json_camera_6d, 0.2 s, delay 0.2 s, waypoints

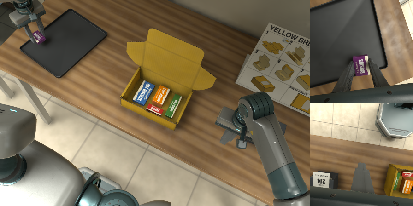R 237 126 950, -9 45 89, -90 -43 12, 0. L -522 -297 1243, -9 44 89, -70 61 -37, 41. Base. Camera 1861, 9 -44 -89
{"right": {"position": [0.237, 0.126, 0.950], "rotation": [-0.435, 0.786, -0.439, -0.896, -0.427, 0.122], "gripper": 0.000}, "left": {"position": [-0.522, -0.297, 1.243], "rotation": [0.712, 0.654, -0.256, -0.697, 0.613, -0.370], "gripper": 0.041}, "base": [0.000, 0.000, 0.000]}

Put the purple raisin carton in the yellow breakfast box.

{"right": {"position": [0.237, 0.127, 0.950], "rotation": [-0.427, 0.793, -0.434, -0.900, -0.420, 0.116], "gripper": 0.000}, "left": {"position": [-0.428, -0.270, 1.183], "rotation": [0.549, 0.767, -0.332, -0.832, 0.461, -0.310], "gripper": 0.034}, "base": [0.000, 0.000, 0.000]}
